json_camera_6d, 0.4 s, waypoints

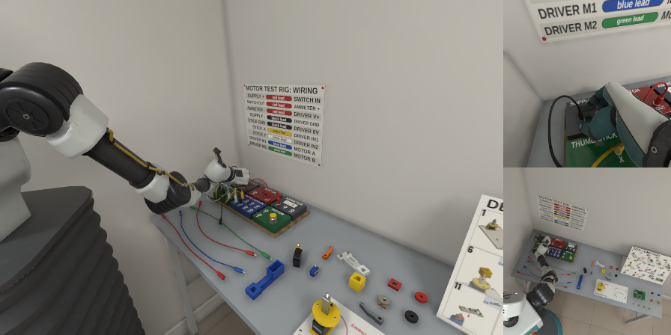R -57 62 1147, -9 43 90, 96 -19 19, 13, tips 17 27 124, 16 67 125, 7 44 66, -9 41 58, -21 40 53. Base. Camera 580, -7 -91 -41
{"arm": {"position": [-0.057, 0.062, 1.147], "rotation": [-0.255, -0.884, 0.393, 0.963, -0.194, 0.188], "gripper": 0.013, "thumb": [0.017, 0.027, 0.124], "index": [0.016, 0.067, 0.125], "middle": [0.007, 0.044, 0.066], "ring": [-0.009, 0.041, 0.058], "little": [-0.021, 0.040, 0.053]}, "base": [0.000, 0.000, 0.000]}

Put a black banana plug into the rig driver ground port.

{"arm": {"position": [-0.075, 0.038, 1.051], "rotation": [-0.305, -0.687, 0.660, 0.941, -0.324, 0.098], "gripper": 0.018, "thumb": [0.016, 0.024, 0.124], "index": [0.015, 0.070, 0.125], "middle": [0.006, 0.044, 0.073], "ring": [-0.010, 0.040, 0.064], "little": [-0.022, 0.039, 0.059]}, "base": [0.000, 0.000, 0.000]}
